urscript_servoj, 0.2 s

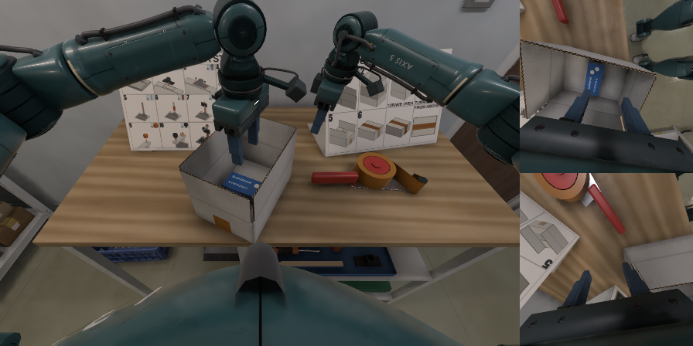R joints 86 27 -77 68 -95 93 -24, 586 -154 1028, 5 11 -99, -90 43 0, 56. L joints 92 19 -80 96 93 -101 -38, 432 29 1073, 0 1 -100, -90 43 0, 56. Torso joints 433. Base. Head 0 48. Camera 108 0 1359, 67 0 -74, 0 -100 0
servoj([1.4928, 0.4703, -1.3374, 1.1848, -1.6571, 1.6152, -0.4264]) # right
rq_move(125) # right
servoj([1.6097, 0.3306, -1.3904, 1.6770, 1.6264, -1.7648, -0.6620]) # left
rq_move(125) # left
set_torso([0.433])
set_base([0.000, 0.000, 0.0000])
set_head([0.0017, 0.8389])

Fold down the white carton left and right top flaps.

servoj([1.5051, 0.4164, -1.3397, 1.1171, -1.6617, 1.6125, -0.4399]) # right
servoj([1.6395, 0.4079, -1.4044, 1.8202, 1.6791, -1.7561, -0.5900]) # left
set_torso([0.429])
